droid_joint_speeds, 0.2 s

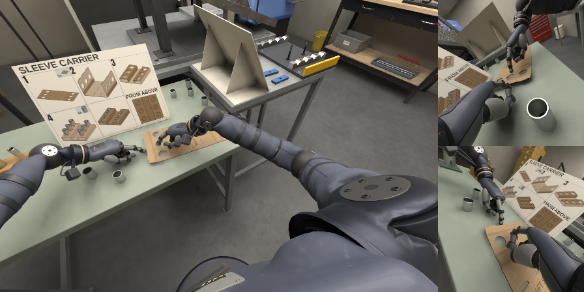R joints 34 33 -39 104 51 -60 12, 557 -87 16, 3 26 -97, 83 54 17, 0, tips 33 78 95, 29 110 121, 6 41 64, -10 37 59, -22 37 54. L joints 60 33 -70 69 113 -51 -56, 601 80 -8, -4 -31 -95, -33 90 -28, 0, tips 33 -78 94, 28 -110 121, 5 -40 64, -10 -38 59, -22 -37 55. Torso joints 677. Base. Camera 117 -37 534, 56 -30 -77, -48 -88 0

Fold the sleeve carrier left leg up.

[0.00, 0.00, 0.00, 0.00, 0.00, 0.00, 0.00, 1.00, 0.000, 0.000, 0.000, 0.000, 0.000, 0.000, 0.000, 0.000, 0.000, 0.000, 0.000, 0.000, 0.000, 0.000, 0.000, -0.01, 0.01, 0.00, 0.03, -0.01, 0.02, 0.02, 1.00, 0.000, 0.000, 0.000, 0.000, 0.000, 0.000, 0.000, 0.000, 0.000, 0.000, 0.000, 0.000, 0.000, 0.000, 0.000, 0.000, 0.000, 0.000, 0.00]
